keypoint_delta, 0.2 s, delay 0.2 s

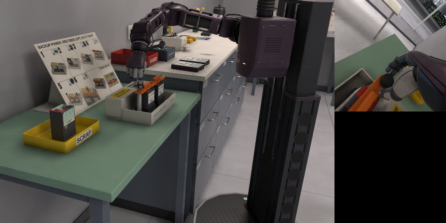R -88 336 1170, 0 100 1, -14 1 -99, 35, tips 13 16 104, 20 63 105, 5 64 105, -9 34 55, -18 33 49. Base. Camera 484, 1 35 94, 100 -4 0

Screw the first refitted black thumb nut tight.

R499501501458500490543499503t500500500m500500500r500500501l501500502 B500500500
